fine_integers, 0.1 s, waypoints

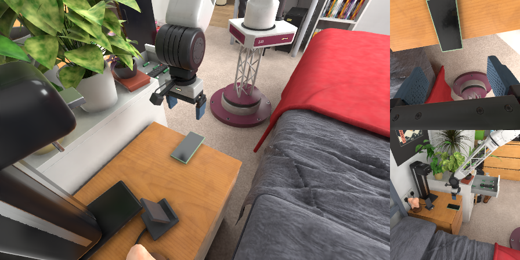R 729 -617 166, 0 0 -100, -70 -71 0, 94. Camera 1154 -680 527, -66 14 -74, 23 97 -2
72950,-61711,16571,-29039,11952,65,9400

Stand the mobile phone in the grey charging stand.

75160,-62855,15787,-29090,11783,-16,9400
